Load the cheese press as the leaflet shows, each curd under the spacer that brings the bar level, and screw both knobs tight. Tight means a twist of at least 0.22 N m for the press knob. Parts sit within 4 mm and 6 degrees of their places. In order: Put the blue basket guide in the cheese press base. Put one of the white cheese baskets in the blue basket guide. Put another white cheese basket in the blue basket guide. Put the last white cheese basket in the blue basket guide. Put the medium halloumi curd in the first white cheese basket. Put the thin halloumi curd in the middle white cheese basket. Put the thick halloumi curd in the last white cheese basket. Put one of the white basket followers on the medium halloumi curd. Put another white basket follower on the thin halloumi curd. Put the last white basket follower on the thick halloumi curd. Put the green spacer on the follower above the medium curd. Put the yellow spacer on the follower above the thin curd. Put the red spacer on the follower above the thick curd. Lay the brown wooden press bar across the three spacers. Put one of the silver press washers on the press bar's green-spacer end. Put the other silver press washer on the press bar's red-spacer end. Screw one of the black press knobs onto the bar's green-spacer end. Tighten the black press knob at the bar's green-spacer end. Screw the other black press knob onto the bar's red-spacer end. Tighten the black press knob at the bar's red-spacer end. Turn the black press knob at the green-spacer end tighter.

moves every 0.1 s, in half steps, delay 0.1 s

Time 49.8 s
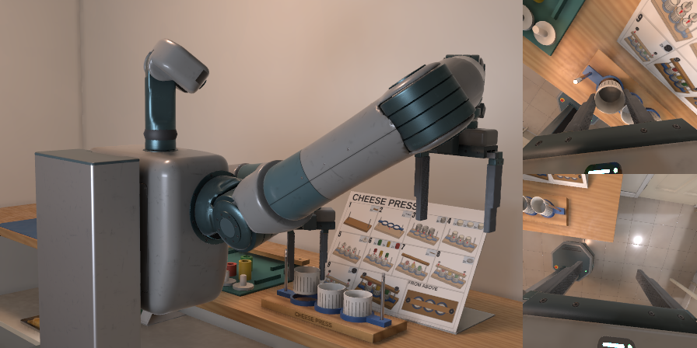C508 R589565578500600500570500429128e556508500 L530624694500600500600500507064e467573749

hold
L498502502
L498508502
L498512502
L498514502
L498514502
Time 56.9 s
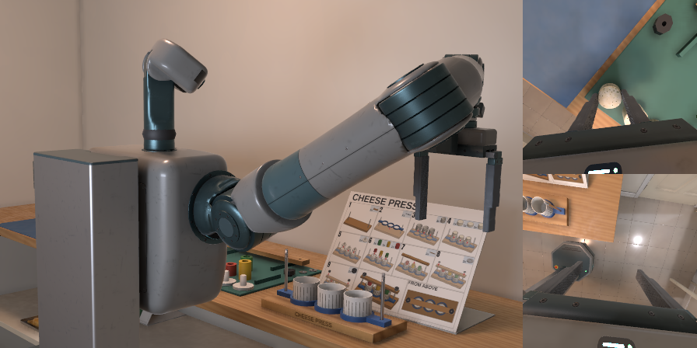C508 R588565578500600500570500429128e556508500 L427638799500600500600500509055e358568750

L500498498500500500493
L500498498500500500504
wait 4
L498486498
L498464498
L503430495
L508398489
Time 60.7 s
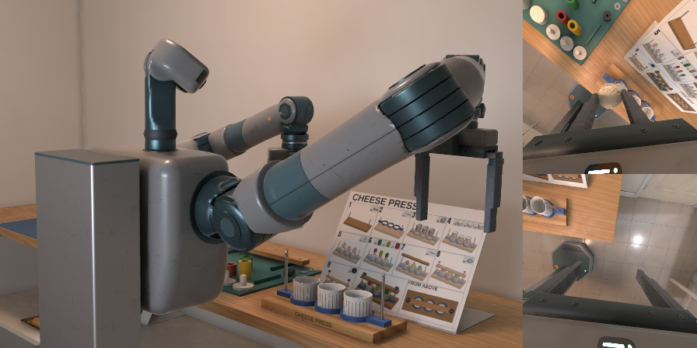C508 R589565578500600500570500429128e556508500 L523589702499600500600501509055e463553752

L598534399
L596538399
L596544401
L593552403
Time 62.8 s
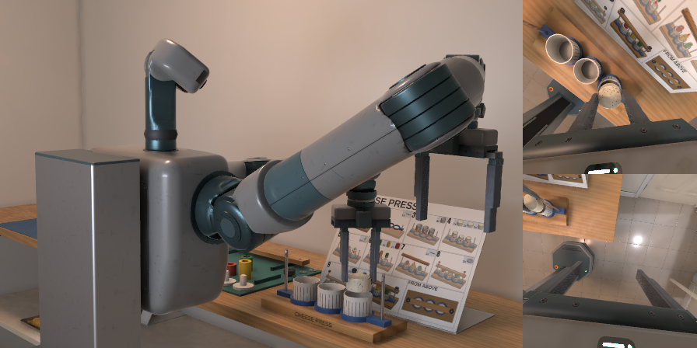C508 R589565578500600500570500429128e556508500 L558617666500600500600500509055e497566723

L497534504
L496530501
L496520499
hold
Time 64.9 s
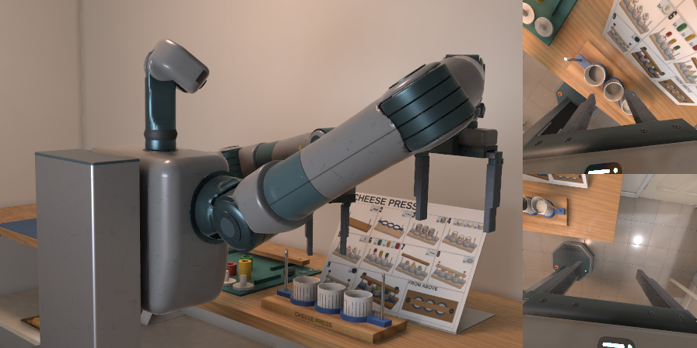C508 R589565578500600500570500429128e556508500 L539605686501600500600499509072e478560742

L393494603
L393498603
L393502605
L393506603500498502503
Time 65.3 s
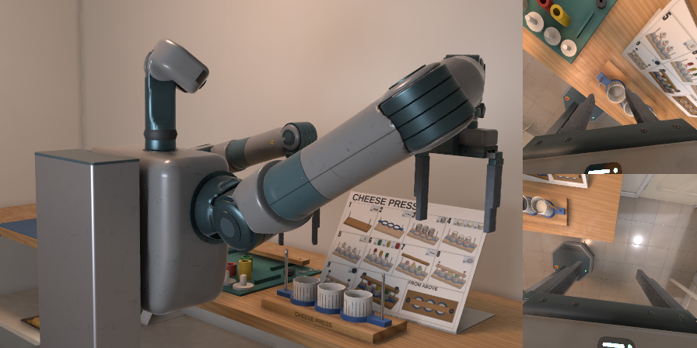C508 R589565578500600500570500429128e556508500 L522604703501600500600499508073e458561754

L393508603
L393510603
L393514603
L396516601
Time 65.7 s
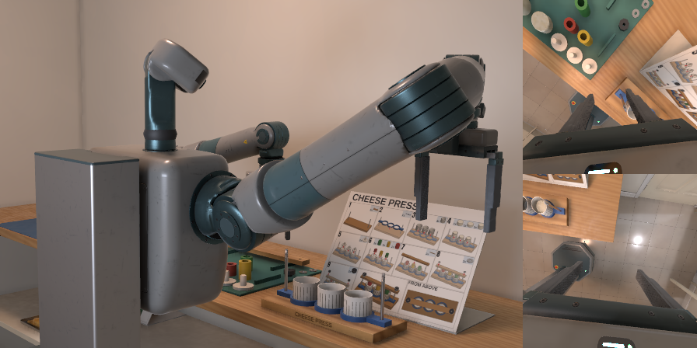C508 R589565578500600500570500429128e556508499 L505605720500600499600500509076e435563762

L396520601502500500500
L396522601
L396524601
L396526601
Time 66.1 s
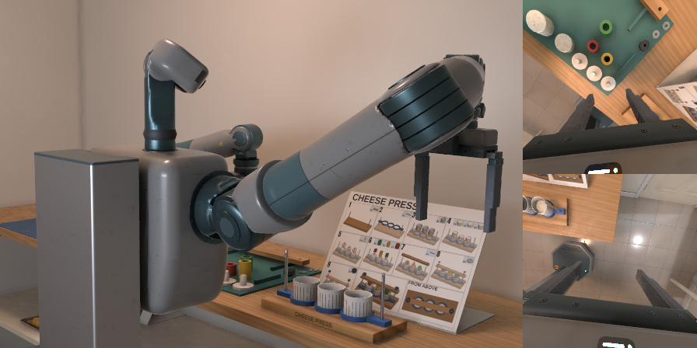C508 R589565578500600500570500429128e556508499 L489609737501600499600500509076e412566765

L396530599
L396536599
L399540598
L404548593
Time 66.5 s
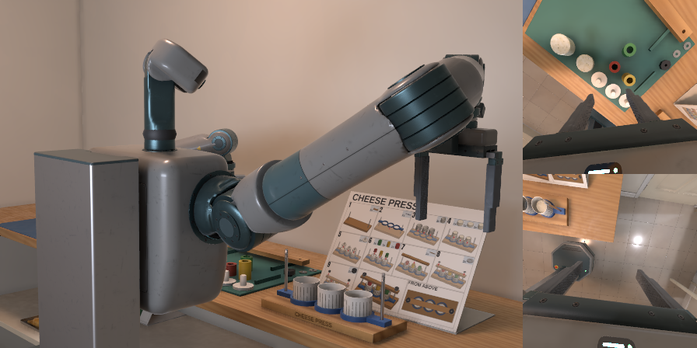C508 R589565578500600500570500429128e556508500 L472614754501600499600500509076e390568762

L413556584
L431560568
L454560544502498500500
L475550522
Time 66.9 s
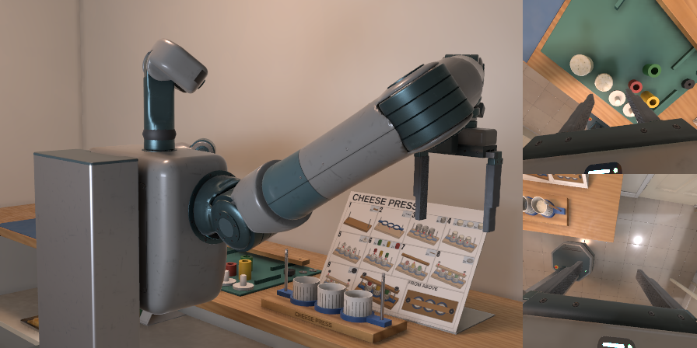C508 R588565578500600500570500429128e556508500 L458622769500600499600500509076e375569758

L488534508
L496518501
hold
hold
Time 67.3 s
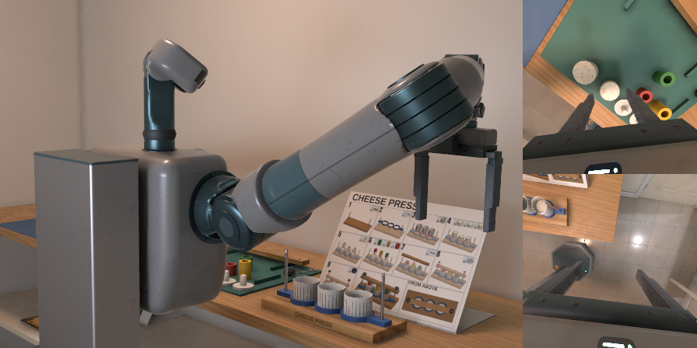C508 R589565578500600500570500429128e556508500 L455629772500600500600500510076e372571756

hold
L498502500
L498522498
L498544498
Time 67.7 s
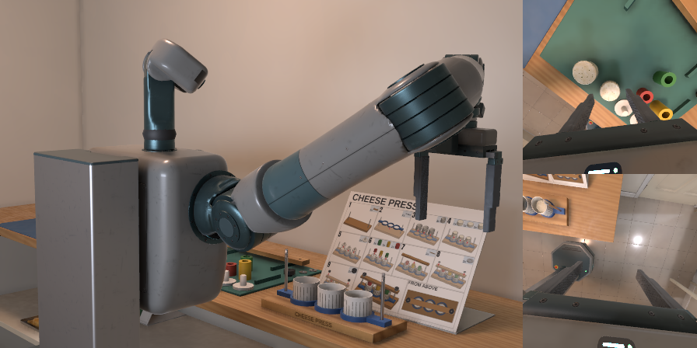C508 R589565578500600500570500429128e556508500 L455630772500600500600500510076e372571756

L498554498
L498552498
L498536498
L498520498500500500474
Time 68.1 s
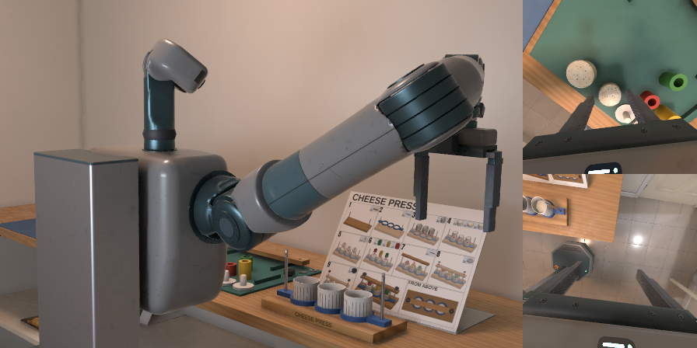C508 R589565578500600500570500429128e556508500 L455638771500600500599500510076e372573756

L498508498
hold
hold
hold
L498502498500500500496
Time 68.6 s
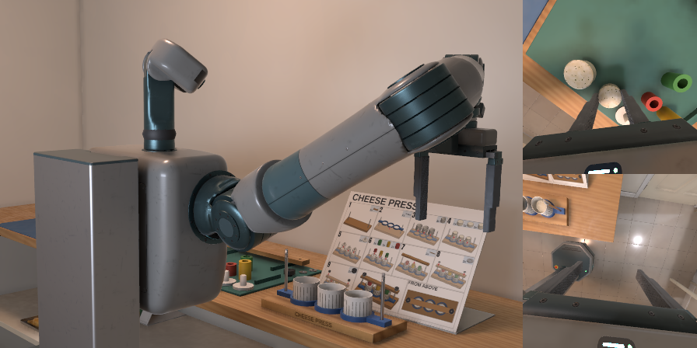C508 R589565578500600500570500429128e556508500 L455640771500600500599500510053e372574756

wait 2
L498490498
L498466498
L508436491
L524408474
L544396454
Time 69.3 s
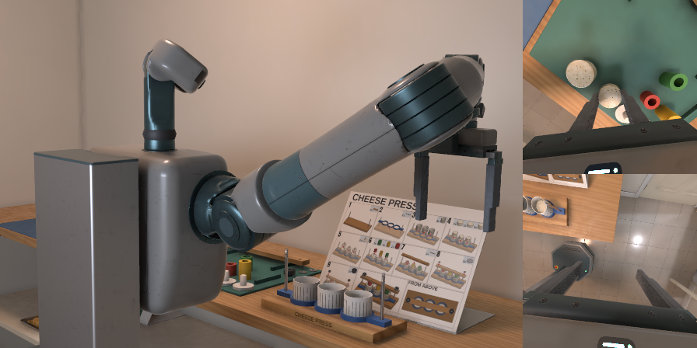C508 R589565578500600500570500429128e556508500 L455636771500600500599500510053e372573756

L563400433
L577412420
L588424410
L591434404
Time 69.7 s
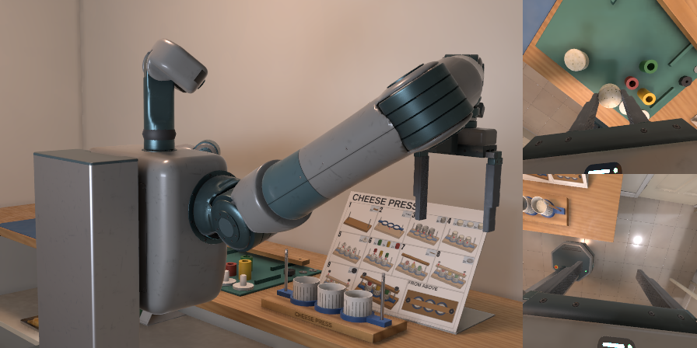C508 R589565578500600500570500429128e556508500 L464620762500600500599500510053e381570760

L593440403
L594446401
L596452399
L596456397
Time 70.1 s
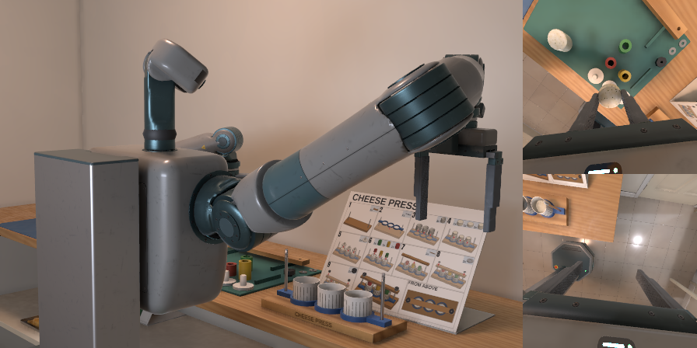C508 R589565578500600500570500429128e556508500 L480610746500600500599500510053e401569764

L598462398
L598464398
L599468396
L599472396
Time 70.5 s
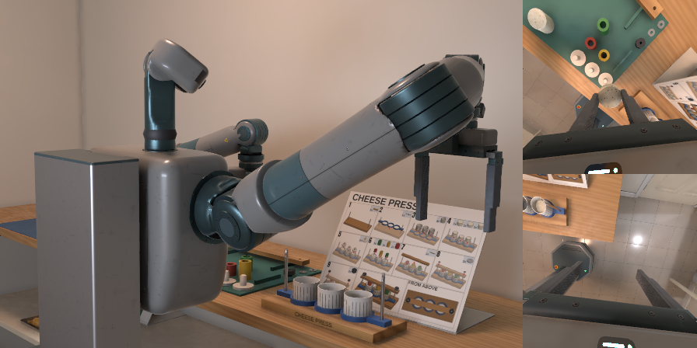C508 R589565578500600500570500429128e556508500 L496604730500600500599500510053e425567764

L599476396
L601482396
L601488394
L601494394
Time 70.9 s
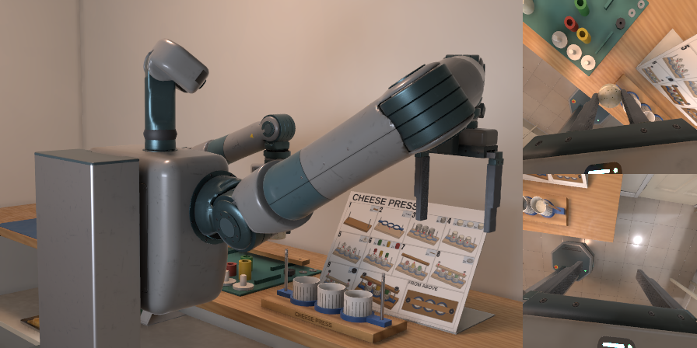C508 R589565578500600500570500429128e556508500 L512600713499600500599501510053e449563758

L601502396
L598516398
L596530399
L586548407
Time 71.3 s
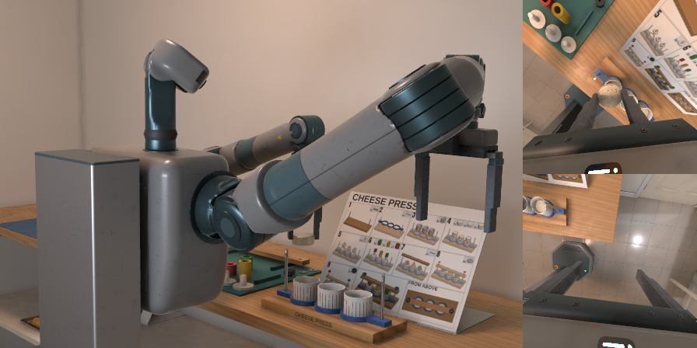C508 R589565578500600500570500429128e556508500 L529600695499600500599501510053e470562748

L570568424
L550580447
L526576471
L509560487
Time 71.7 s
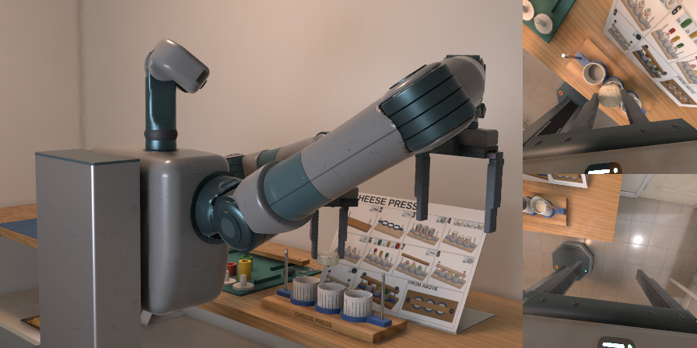C508 R589565578500600500570500429128e556508500 L542610682499600500599501510053e483566738

L501538496
L498518500
L498508500
hold
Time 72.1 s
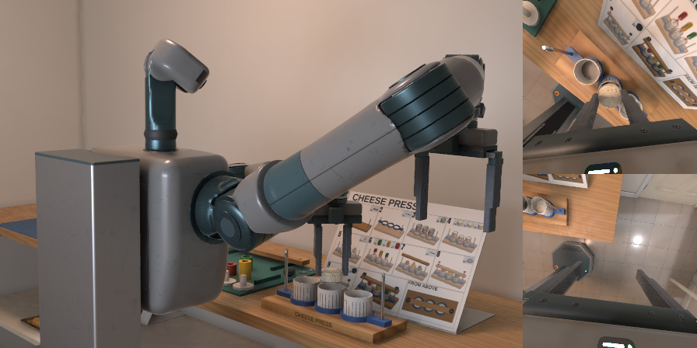C508 R589565578500600500570500429128e556508500 L544618680500600500599500510053e484571737

hold
hold
hold
L496510499
L496522497
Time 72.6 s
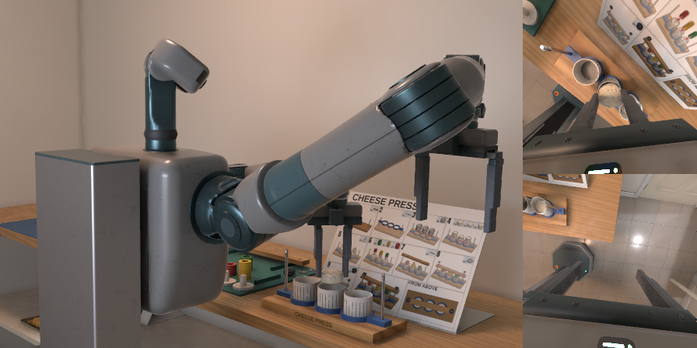C508 R589565578500600500570500429128e556508500 L544618680500600500599500510053e484572737

L496534497
L496534499
L496524499
L498512500
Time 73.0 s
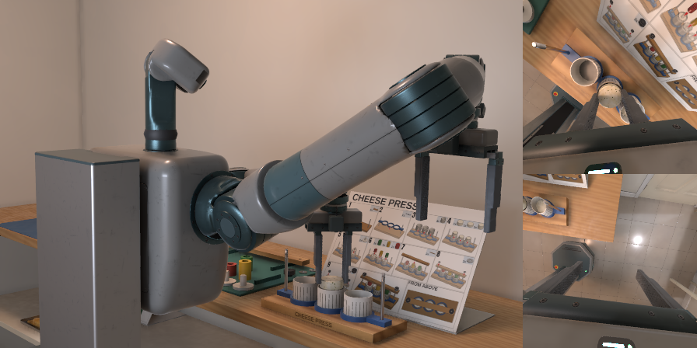C508 R589565578500600500570500429128e556508500 L544623680500600500599500510053e483574737

hold
hold
L498500500500500500514
L498500500500500500512
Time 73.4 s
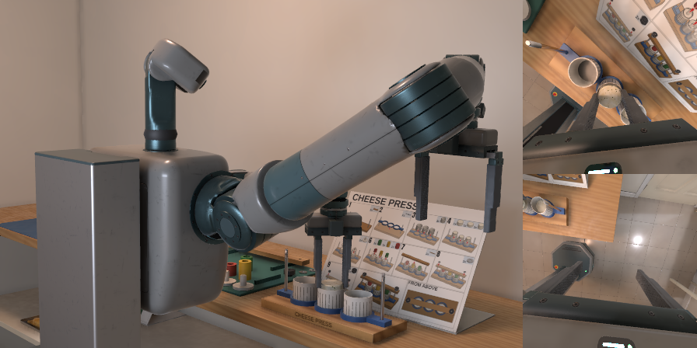C508 R589565578500600500570500429128e556508500 L544625680500600500599500510053e483575736

hold
hold
hold
L496496499
hold
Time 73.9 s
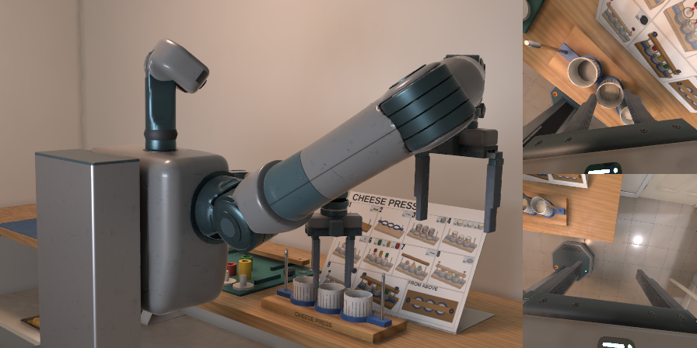C508 R589565578500600500570500429128e556508500 L544625680500600500599500510065e483575736

hold
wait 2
L496496501
L495476503
L491450506500500500505
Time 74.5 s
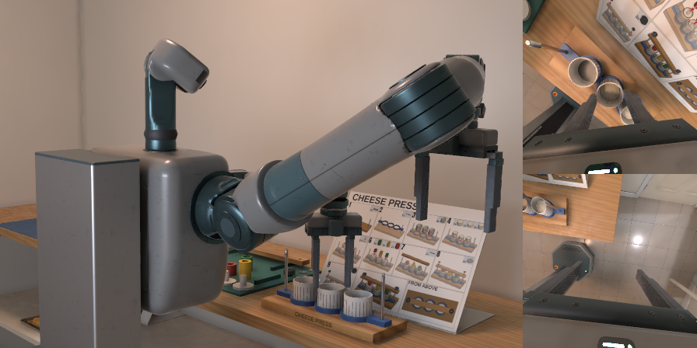C508 R589565578500600500570500429128e556508500 L544625680500600500599500510065e483575736

L474424525
L452412547
L428418571
L412432584
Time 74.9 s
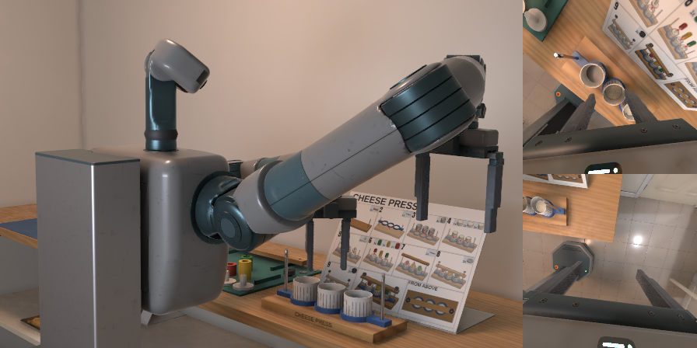C508 R589565578500600500570500429128e556508500 L540613684500600500599500510070e481569739

L401448594
L397462597500500500505
L396472601
L394480601
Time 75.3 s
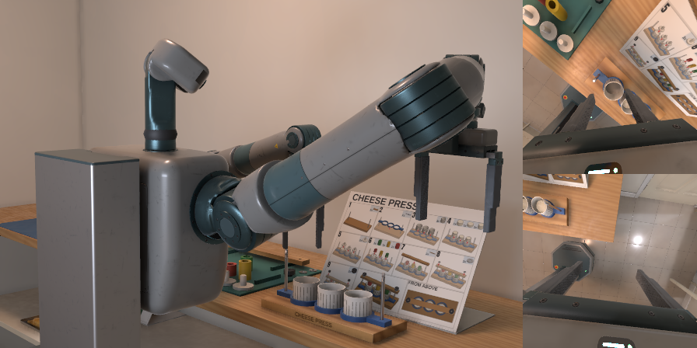C508 R589565578500600500570500429128e556508500 L524605700501600500599499510075e465565751

L393486603500500502500
L393492603
L393496603
L393498603
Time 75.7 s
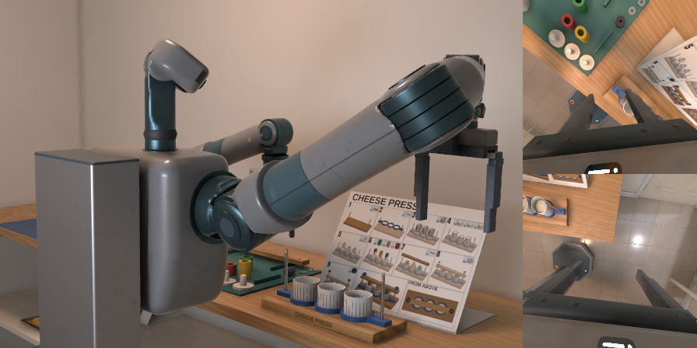C508 R589565578500600500570500429128e556508499 L508603717501600500599499510075e444565760

L393502603500500502504
L393504603
L393508603500500500497
L393510603
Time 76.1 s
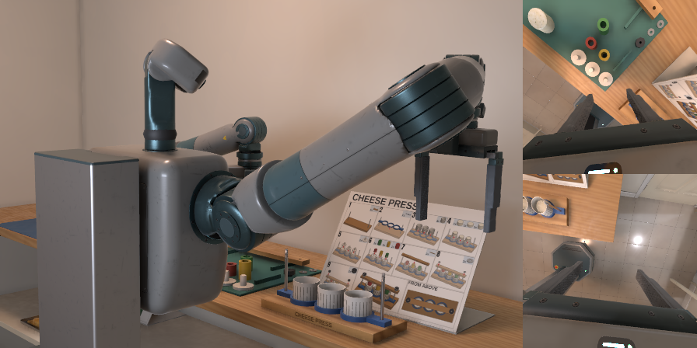C508 R589565578500600500570500429128e556508499 L491603734500600499600500510077e421566764

L395512603502498500500
L396516601
L396518601
L396522601
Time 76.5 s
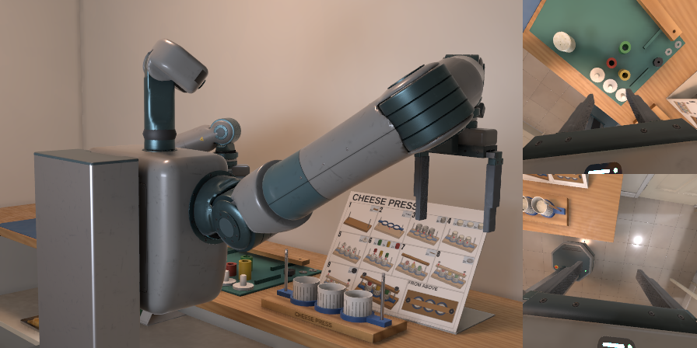C508 R589565578500600500570500429128e556508500 L475606751501600499599499510076e398567764

L396524601
L396528599
L399534598
L399540596
